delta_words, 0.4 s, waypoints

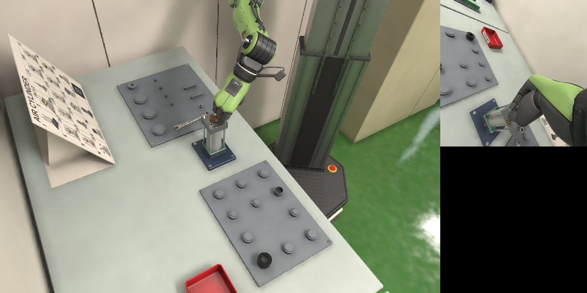R 38 722 704, -17 97 18, -57 5 -82, 0, tips 14 38 123, 17 55 124, 7 45 64, -10 43 56. Base. Camera 881, 2 77 64, 100 -3 0

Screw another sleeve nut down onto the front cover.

R right 0 tipaway 0 open 6t500494501i499505501m500498506r500498506 B500500500
